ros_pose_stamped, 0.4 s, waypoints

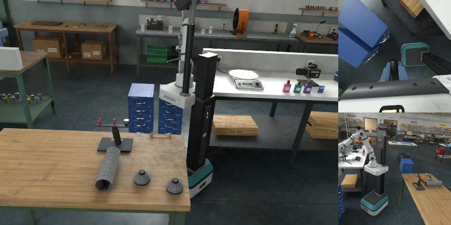R 375 -317 231, 0 0 -100, -100 0 0, 18. Base. Camera -1209 1614 948, 58 -67 -47, -73 -68 5
pose: {position: {x: 0.3751, y: -0.3167, z: 0.2306}, orientation: {x: -0.707, y: 0.707, z: 0.001, w: 0.001}}
gripper: {position: 0.0179}
base: {forward: 0.0000, left: 0.0000, turn_left: 0.000}

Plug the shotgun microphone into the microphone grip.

pose: {position: {x: 0.3763, y: -0.3150, z: 0.2315}, orientation: {x: -0.707, y: 0.707, z: 0.000, w: 0.000}}
gripper: {position: 0.0001}
base: {forward: 0.0563, left: 0.0038, turn_left: 0.168}
